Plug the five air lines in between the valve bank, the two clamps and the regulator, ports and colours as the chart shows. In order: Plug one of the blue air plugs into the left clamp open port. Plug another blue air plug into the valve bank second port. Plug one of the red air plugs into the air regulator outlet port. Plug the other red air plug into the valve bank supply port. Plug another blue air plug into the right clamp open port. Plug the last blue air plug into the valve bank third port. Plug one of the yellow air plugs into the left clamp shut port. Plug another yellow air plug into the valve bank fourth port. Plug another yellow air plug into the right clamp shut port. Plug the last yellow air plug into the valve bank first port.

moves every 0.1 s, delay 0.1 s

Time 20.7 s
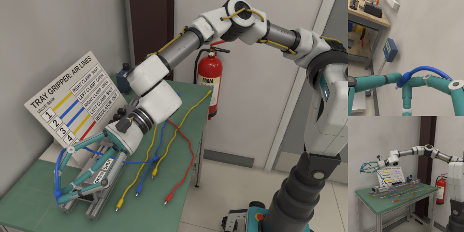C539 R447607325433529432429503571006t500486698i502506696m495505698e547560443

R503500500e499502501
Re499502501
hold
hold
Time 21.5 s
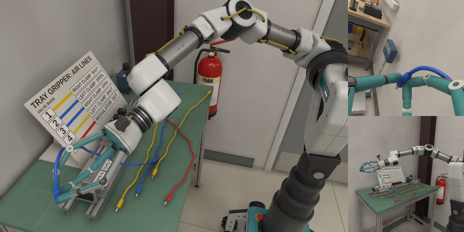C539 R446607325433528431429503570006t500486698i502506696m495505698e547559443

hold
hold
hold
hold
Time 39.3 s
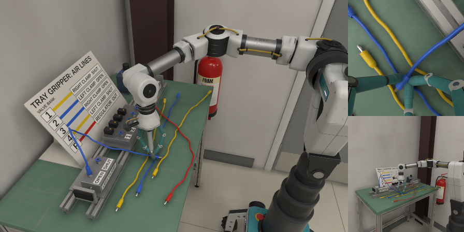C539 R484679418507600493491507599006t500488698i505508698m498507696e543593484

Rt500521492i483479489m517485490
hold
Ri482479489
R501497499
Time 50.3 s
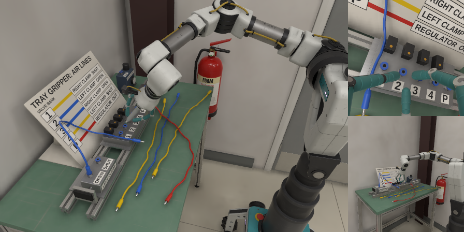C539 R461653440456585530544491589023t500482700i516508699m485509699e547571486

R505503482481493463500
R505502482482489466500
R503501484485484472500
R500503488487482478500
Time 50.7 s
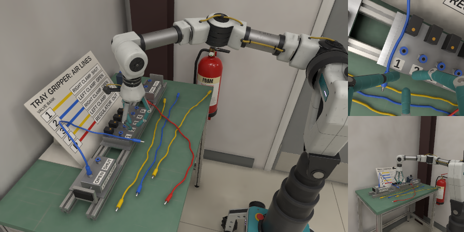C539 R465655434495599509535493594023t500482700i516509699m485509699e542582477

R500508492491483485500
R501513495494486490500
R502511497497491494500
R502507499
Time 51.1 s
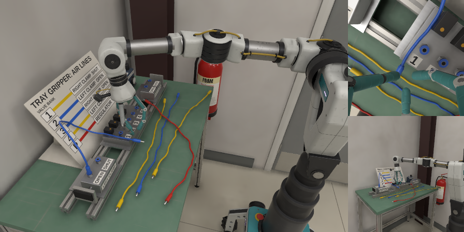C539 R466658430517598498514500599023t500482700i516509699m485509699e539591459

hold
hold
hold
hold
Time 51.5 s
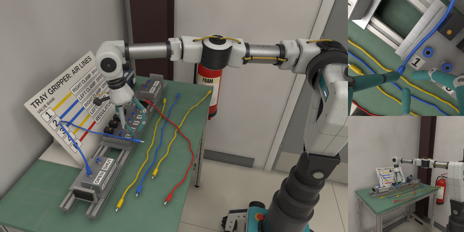C539 R466660430519598498512500599023t500482700i516509699m485509699e539592456

hold
hold
R504499499
hold
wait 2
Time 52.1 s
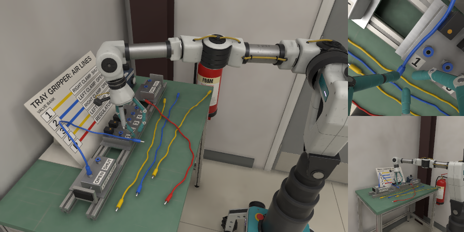C539 R466660430519598498511500599023t500482700i516509699m485509699e539592458

hold
R504504496495500500500
R506509495490501500500
R507513495490501500500
R506514496
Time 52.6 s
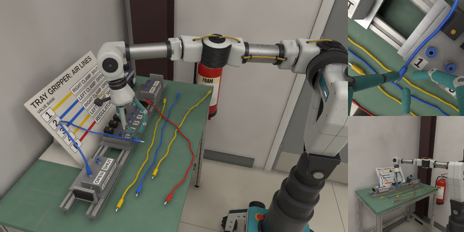C539 R467661429519598494512504599023t500482700i516509699m485509699e539592461

R505513496497500500500
R505513496
R504509497
hold
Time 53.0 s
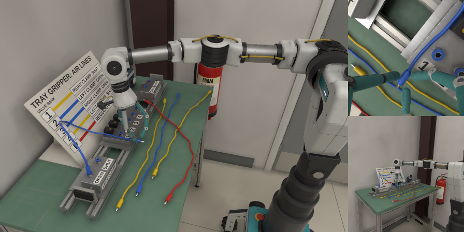C539 R468665427519597488512510599022t500482700i514508699m485509699e539595466

R501502499
Ri504502502
hold
Ri506502502
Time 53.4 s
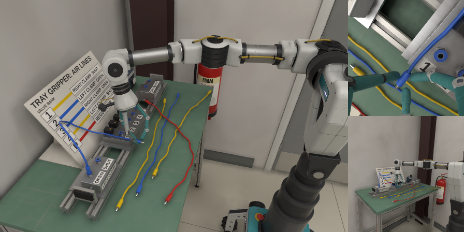C539 R468667427519597488512510599021t500482700i512508698m485509699e539596467

Ri507502502
Ri508503502
hold
R501502500i509503503
R501503500i510503503
hold
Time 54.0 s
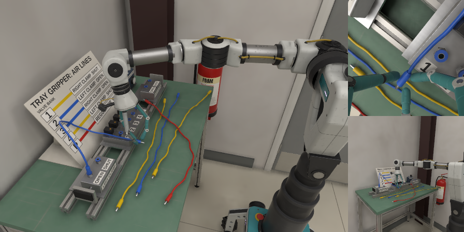C539 R469667427519597488512510599021t500482700i512508699m485509699e539596467

Ri511503503
Ri512503503
Ri512504503
Ri513504504
R500503500501500500500i514504504
R501502498504502501500
R502501497508503503500i515505504
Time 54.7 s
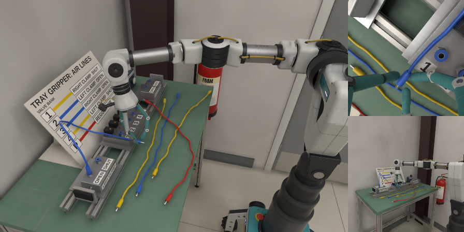C539 R469667427518598488512510599021t500482700i512508699m485509699e539596467

R502501495511505504500
R502500495512505504500i515504503
hold
R501499499505502502500i514504502
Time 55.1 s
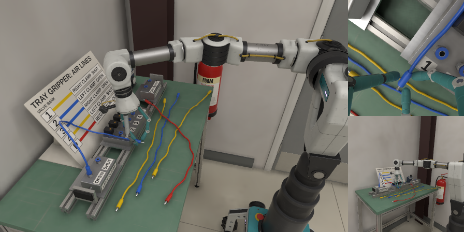C539 R469667426514599497516501599023t500482700i515509700m485509699e539594467

R500499500
Ri512503502
Ri511502502
Ri510502502
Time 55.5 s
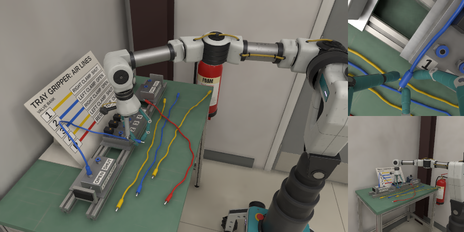C539 R469667426513599501518497598025t500482700i518510700m485509699e539593467

Rt500506500i497498500m504498500
Ri495497500
Rt500506499i494497499m504498500
Rt500502499i498499499m500499500
Rt500513495i486491494m514491494
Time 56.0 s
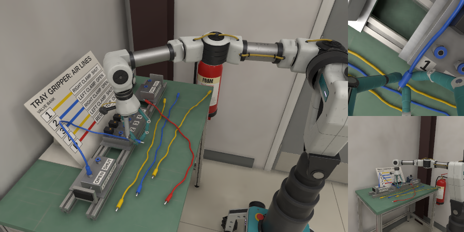C539 R469667426513599501518497598017t500486700i514509700m487508700e539593467

Rt500522491i474484488m525484488
Rt500523491i474483488m525484488
Rt500523491i485484492m521483489
Rt500523491i491484494m521482489
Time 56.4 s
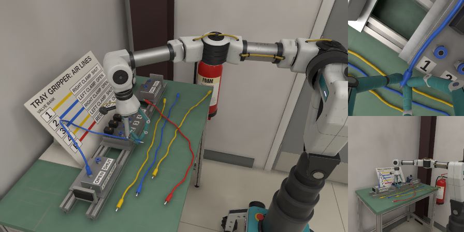C539 R469667426513599501518497598007t500488699i502507696m492507698e539593467

Ri491483494
Ri491482493m520481488
hold
Ri492482493m519480488
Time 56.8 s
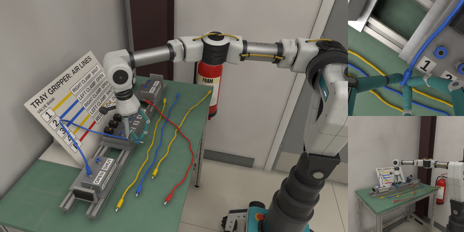C539 R469667426513599501518497598007t500488699i503507697m493507698e539593467

hold
R501499499t499524490i493481494m518479488
R500499499
Rt499525489i494481494
Rt499527489m518479488
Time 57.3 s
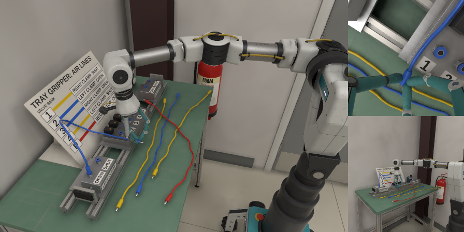C539 R468667426513599501518497598007t500488699i504506697m493506698e539593466

hold
Rt499528488i493480493m519478487
Rt499528488i493479493m520477486
R502499498t499529488m521477486
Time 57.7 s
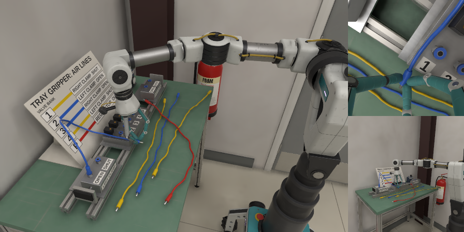C539 R468667426513599501518497598006t500488698i504506697m493506698e539593466

R507499497t499528488i492478493m521476485
R512499496t499528488
R515498496t499528488i492477492m522475484
R516498496t499532486i492477492
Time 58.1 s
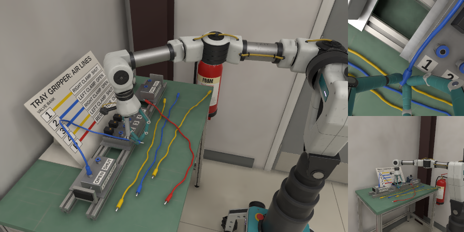C539 R470667426513599501518496598000t500494696i506499697m496500695e540592470

R512499496t500519493i476492488m520491491
Rt500495503i500507503m494505505
Rt500497503i498504503m496503505
R502499499t500499503
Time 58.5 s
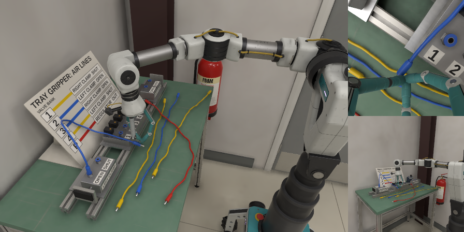C539 R474667425512599501518497598000t500494697i506501698m497503696e540592473

Rt500503501i496498500m502499501
Rt500505500m504497500
Rt500505498i493496497m506496497
Rt500511495i485491493m514492493
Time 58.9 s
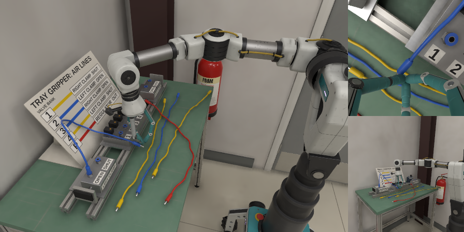C539 R474667425513599501518497598000t500493700i505503700m494503700e540592473

Rt500506498i491495497m507496497
Rt500502499i496498498m503499499
Rt500494500i504502499m496503500
Rt500489500i510506499m491506500
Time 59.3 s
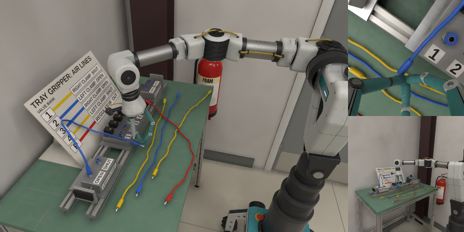C539 R474667425513599501518497598000t500494699i505503700m494503699e540592473

Rt500489500i510506500m490506500
hold
hold
hold
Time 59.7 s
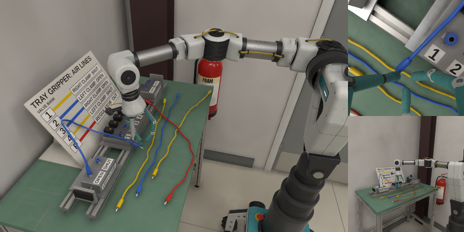C539 R474667425513599501518497598022t500482699i514508699m485509699e540592473

hold
hold
R498497494504506504500
R496496490509511508500
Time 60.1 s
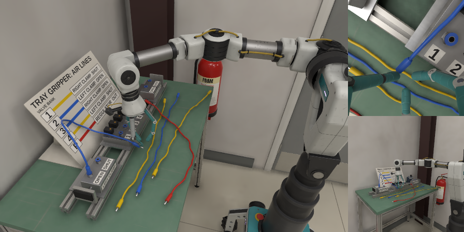C539 R474667425512599502519496598023t500482699i515509699m484509699e540592473

R493496486512515511500
R492498486512515510500t500500501
R491501491508511507500
R492504497504506504500
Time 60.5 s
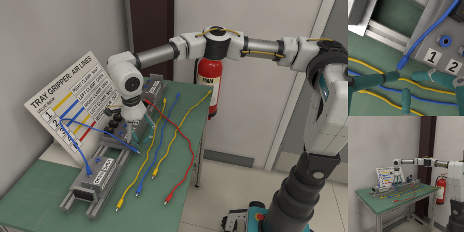C539 R471666422503599512534488593023t500482700i515509699m484509699e540589469

R494505501
R497505502
hold
hold
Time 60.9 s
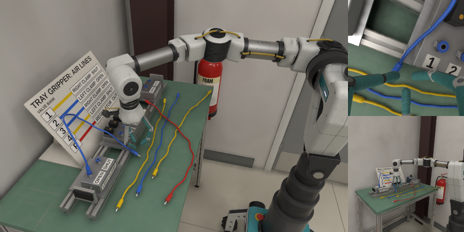C539 R468668422501599514537487592023t500482700i515509699m484509699e539589466

R501500499
hold
hold
R501501494505501503500
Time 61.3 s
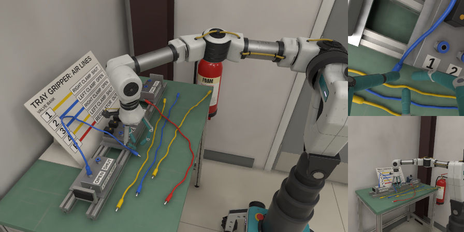C539 R468668422501599514537487592023t500482700i515509699m484509699e539589466

R501502490509503506500
R501504485513504508500
R500504484514505509500
R500504484515504509500
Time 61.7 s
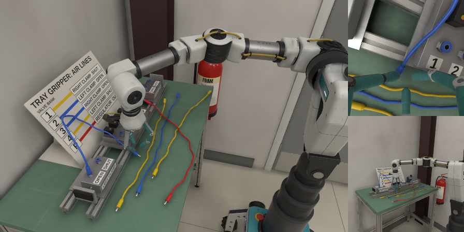C539 R468670420495597525542479588023t500482700i515509699m484509699e539588459

R499504486514504509500
R500502489510503507500
hold
hold
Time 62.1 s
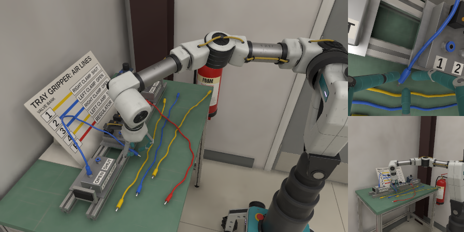C539 R467671417489592537547472584023t500482700i515509699m484509699e539588452

hold
hold
R501504501
R500508503
R499512505
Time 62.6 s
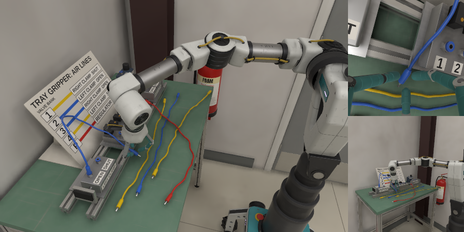C539 R467671417488592537548472583023t500482700i515509699m484509699e539588451

R499512505
R500508504
Ri501500500
hold
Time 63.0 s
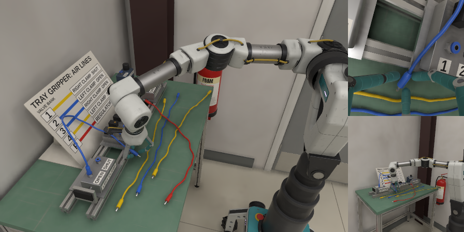C539 R467675418488592537547472583023t500482700i514509699m484509699e539590452

hold
Ri503500501
Ri504500501
Rt500506499i498497500m504498500
Ri497497500
Rt500506500m504498500
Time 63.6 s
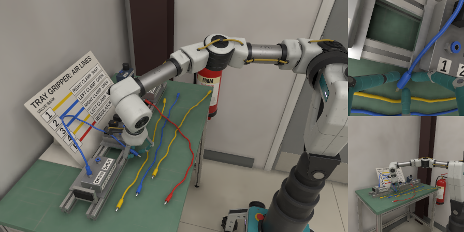C539 R467675419488592538548472583018t500485700i512508699m486509699e539590452

Rt500501500i500498500m501499500
Rt500512495i486490494m514491494
Rt500524490i472482486m528483486
Rt500527488i469480483m529482485
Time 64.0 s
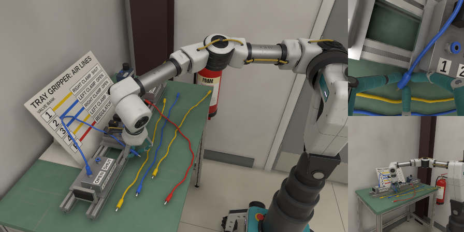C539 R467675419488592538548472583014t500486699i510508699m490507699e539590452

Rt500523491i484483491m515485492
Rm513484492
Rt500522491i485482490
Ri485481490m513483492
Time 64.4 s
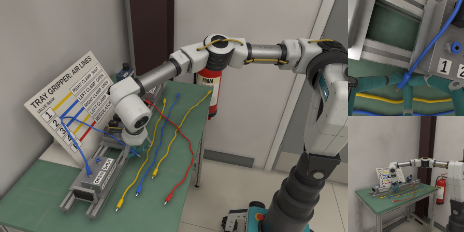C539 R467675419488592537547472583007t500488698i504507697m495507697e539590452

hold
Ri486480490m512482492
hold
R501497499i487480491m511482493
R503489499501500501500t500524490
R506479500503500504500
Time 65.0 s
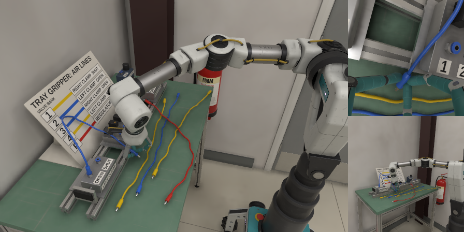C539 R467675419488592537547472583006t500486699i504506697m495506697e539590452

R510467504506500511500t500526489i488480491m509483493
R513461509510500519500
R511459518511499527500t500528488i487479490m510481492
R505462526512496532500t500530487i483476488m514479490
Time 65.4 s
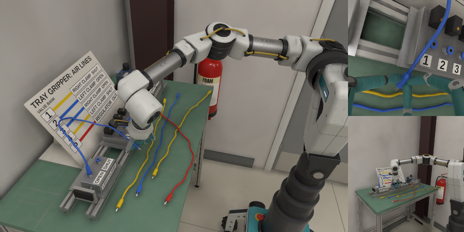C539 R468665421476587544551473582006t500487698i505506697m495506697e540582456

R495468534510494535500t500532486i480474485m517477488
R488474538509493537500t500531486i479473484m518476487
R484484537509494538500
R483494534510495537500i480473485
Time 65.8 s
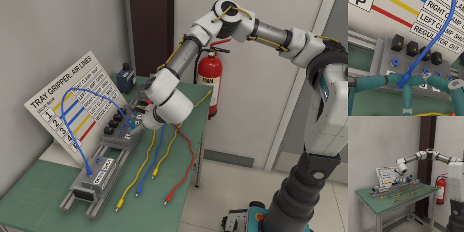C539 R464653433442564550555485582006t500486698i504505697m495505697e544566465

R483504527510497531500t500532486i481473485m517476488
R484509521508499524500
R489508512505500514500
Rt500529488i486475489m512478491
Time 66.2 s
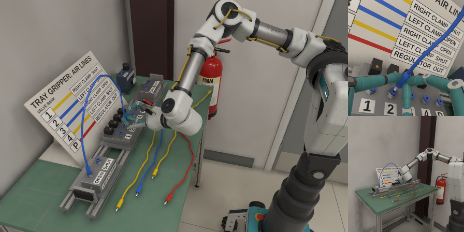C539 R457653443423534553555496583005t500486698i504505697m495504697e543567463

R499500501t500524491i493480493m504482495
hold
hold
Rt500527489
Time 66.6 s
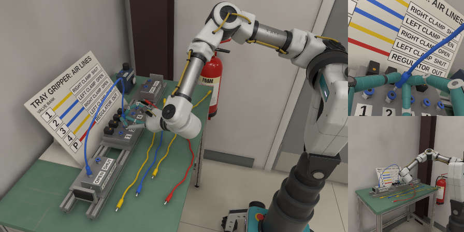C539 R456653444422533553556497583006t500485699i504505697m494504697e543568463

hold
hold
hold
hold
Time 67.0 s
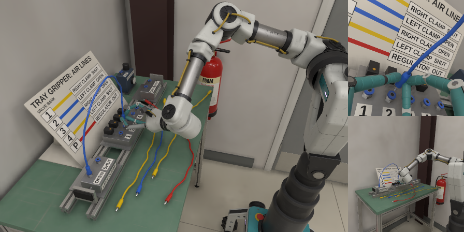C539 R456653444422533553556497583006t500485698i504505697m494504697e543568463

hold
R501501499502500500500
R502503499503500499500
R502506498
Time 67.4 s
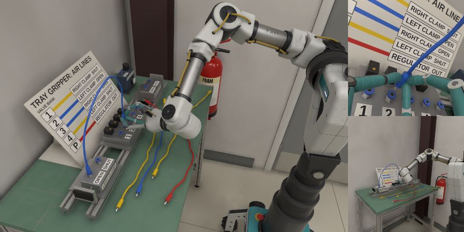C539 R456654444422532554556495583006t500485698i504505697m494504697e543569462

R502507498502500499500
R501507499
R501506499
R501507499
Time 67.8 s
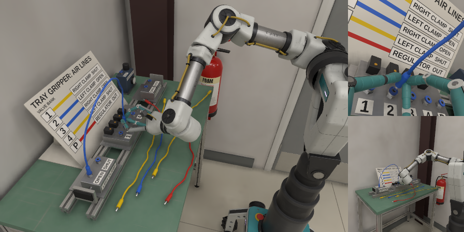C539 R456656444422532554556493583006t500485698i504505697m494504697e542570461

R501508499
R501509499
R501510499i491479492m507481494
R501509499t500530487i487476489m510479492
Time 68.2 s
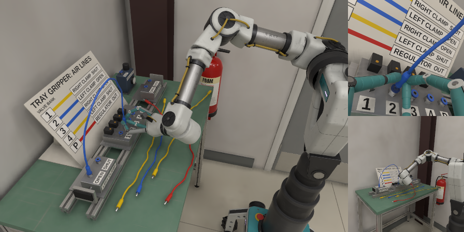C539 R457658444422532555556494583006t500485698i504505697m495504697e542572461

Rt500533486i484474487m513477490
Rt500534485i482474486m513477489
hold
Ri483474486m512476489
hold
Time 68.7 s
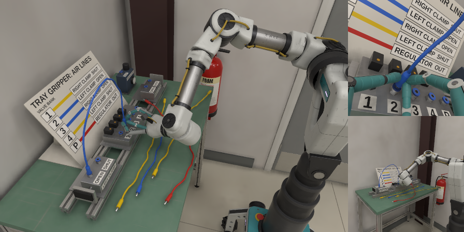C539 R457659444422531555556494583005t500485698i505504697m496504697e542573461

R501505500m511476490
R502506500i484473486
R502509500
R502511501i484473487m510476491
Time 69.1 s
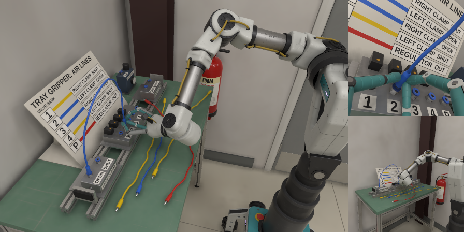C539 R457659444422531554556494583005t500485698i505504697m496503697e542573461

R502512500
R502512500
R501509500e498510504
hold
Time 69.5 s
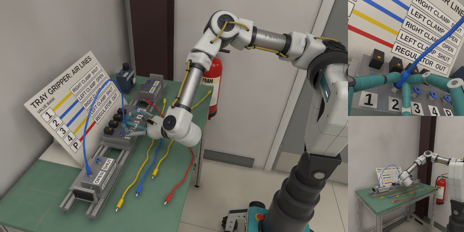C539 R457660444422531555556494583005t500484698i505503697m496503697e541574460

R501506500t500533487i470482482m528483483
R501501499e499504509
R501497499
R501495500
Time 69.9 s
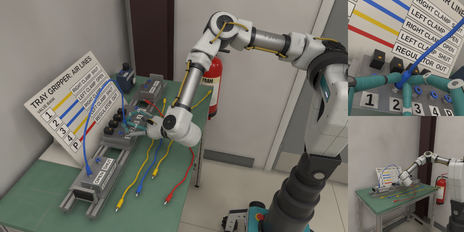C539 R457660443422531554555494583005t500486698i504505697m497505697e541576463

R501496500t500531487
R502499500
R502501500m528481482
hold
